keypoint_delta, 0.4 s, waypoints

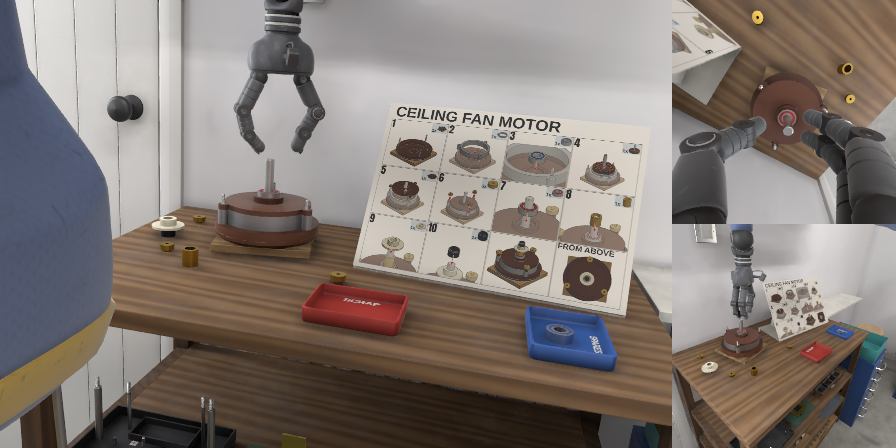R -90 158 1102, 0 100 0, -97 0 -26, 47, tips 0 -35 176, 15 34 178, -15 34 178. Base. Camera 350, 2 26 96, 100 -7 0

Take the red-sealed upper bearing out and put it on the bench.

R486502519505500466496501535t500500500i500501500m500500500
